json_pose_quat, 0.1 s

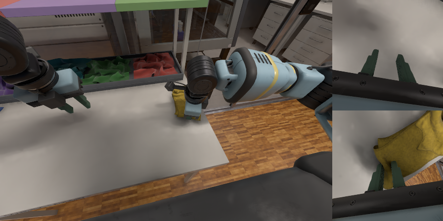R 478 -163 818, 15 -6 -99, 91 -38 16, 17. L 504 203 923, 24 0 -97, 16 -99 4, 40. Base. Head -12 52. Camera 218 -15 1201, 61 -12 -78, -20 -98 0
{"right": {"position": [0.478, -0.163, 0.818], "rotation": [0.066, 0.828, 0.555, 0.044], "gripper": 0.017}, "left": {"position": [0.504, 0.203, 0.923], "rotation": [0.010, 0.989, 0.085, 0.119], "gripper": 0.040}, "base": [0.000, 0.000, 0.000], "head": [-0.202, 0.902]}

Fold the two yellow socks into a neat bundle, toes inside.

{"right": {"position": [0.480, -0.164, 0.816], "rotation": [0.067, 0.828, 0.555, 0.045], "gripper": 0.011}, "left": {"position": [0.505, 0.202, 0.922], "gripper": 0.039}}
